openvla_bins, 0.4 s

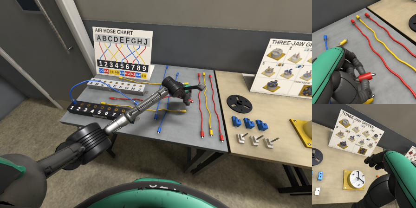R 522 -84 139, 0 62 79, 58 -64 50, 96, tips 15 -12 123, 21 106 124, 4 106 125, -13 107 122, -28 104 102. L 177 -13 631, 36 67 65, -33 74 -59, 2, tips 18 -34 107, 18 -57 109, 7 -44 65, -10 -41 59, -21 -40 53. Base. Head 5 48. Camera 551, 0 -63 -78

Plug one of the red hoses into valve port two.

128 128 128 128 128 128 255 128 128 128 128 128 128 128 128 128 128 128 128 128 128 128 180 124 104 139 145 183 0 129 124 125 129 131 125 128 127 127 128 127 127 128 127 127 128 128 128 128 128
